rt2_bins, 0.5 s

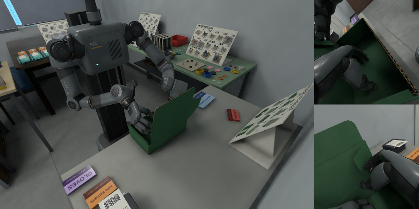R 599 -52 950, 63 59 -50, 69 -72 3, 33, tips 16 21 124, 26 70 125, 6 72 125, -15 73 121. L 549 48 821, 1 6 -100, -9 99 6, 68, tips 16 -4 123, 27 -89 125, 6 -90 125, -16 -89 121. Base. Camera 1012 -361 1458, -62 48 -62, 64 77 -4

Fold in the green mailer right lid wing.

0 136 130 128 128 129 125 163 128 128 128 128 130 128 128 128 128 128 128 128 128 128 128 128 128 128 62 128 128 128 128 128 128 128 128 128 128 128 128 128 128 128
